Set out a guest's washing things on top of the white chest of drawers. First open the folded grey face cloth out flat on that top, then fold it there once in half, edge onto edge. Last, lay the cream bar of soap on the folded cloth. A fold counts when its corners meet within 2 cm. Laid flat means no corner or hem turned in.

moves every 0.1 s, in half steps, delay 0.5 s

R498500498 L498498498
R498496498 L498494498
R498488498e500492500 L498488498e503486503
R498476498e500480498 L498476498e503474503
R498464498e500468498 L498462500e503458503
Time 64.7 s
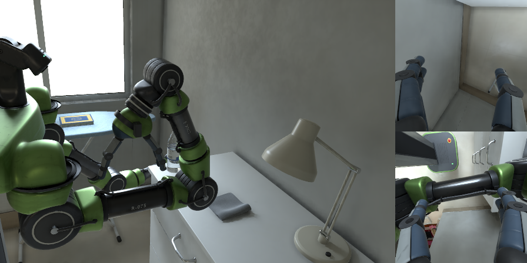C523 R467596415500600500589500545126t500425646i512574647m488574647e506621437 L485744605532588535419545463126t500575645i512426647m488426647e420681531

R497452497e500456498 L498450500e503450503
R498442498e500446500 L498438498e502446502
R498436498e500440500 L498434498e502444500
R498436498e500440500 L498434498e502442500
R498440498e500444498 L498438498e503442503
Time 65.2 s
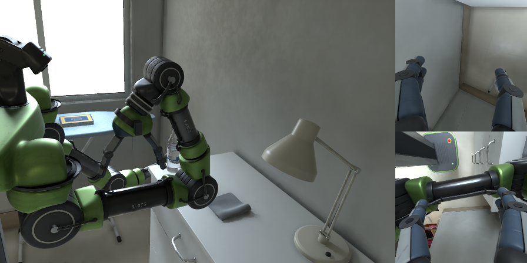C523 R467594415500600500589500545126t500425646i512574647m488574647e506618437 L485741605532588535419545463126t500575645i512426647m488426647e420678531

R498444498e500448498 L500442498e503442503
R498448498e500452498 L500446498e503444503
R498450498e500454498 L500448500e503444503
R499448496e500452498 L498446500e503446503
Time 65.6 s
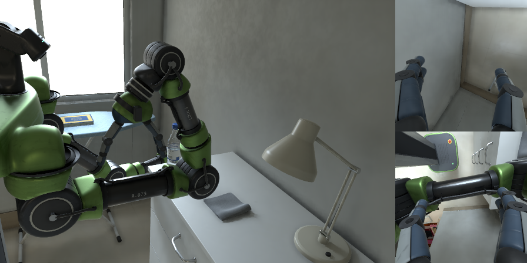C523 R467584415500600500589500545126t500425646i512574647m488574647e506608438 L485732605533588535419545463126t500575645i512426647m488426647e420670531

R497448495e500452498 L498446500e502446502
R497448497e500454498 L498446498e502446502
R497452497e500456500 L498450498e502444502
R498450498e500454500 L498448498e503444503
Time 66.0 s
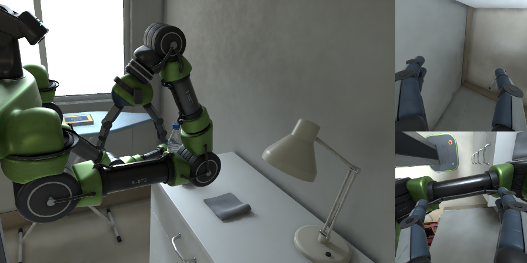C523 R467575415500600500589500545126t500425646i512574647m488574647e506599438 L485722605532588535419545463126t500575645i512426647m488426647e420661531

R498448498e500452498 L498446498e503444503
R498446498e500450498 L498444498e503444503
R498446498e500452498 L498444498e503444503
R498446498e500450498 L498444498e503444503
